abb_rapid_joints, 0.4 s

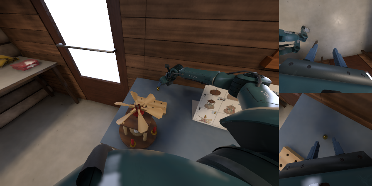R joints 70 59 -84 77 -105 47 14, 603 -399 80, 50 6 -87, 13 -99 0, 42. L joints 103 93 -83 110 97 -109 -45, 327 469 285, 0 -1 -100, 89 45 0, 51. Torso joints 396. Base. Head -20 43. Camera 107 -28 548, 68 -25 -69, -34 -94 0
T_ROB_R: MoveAbsJ [70.2,58.9,-84.5,76.6,-104.8,47.2,14.4], vmax, fine, tool0;
T_ROB_R: g_MoveTo 42.2;
T_ROB_L: MoveAbsJ [103.0,93.2,-83.1,110.3,96.8,-108.9,-44.8], vmax, fine, tool0;
T_ROB_L: g_MoveTo 50.5;
Set_torso [395.7];
Set_base [0.0,0.0,0.0];
Set_head [-20.1,43.4];

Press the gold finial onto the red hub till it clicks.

T_ROB_R: MoveAbsJ [69.1,56.7,-84.6,73.6,-104.8,45.8,13.6], vmax, fine, tool0;
Set_head [-20.2,43.4];
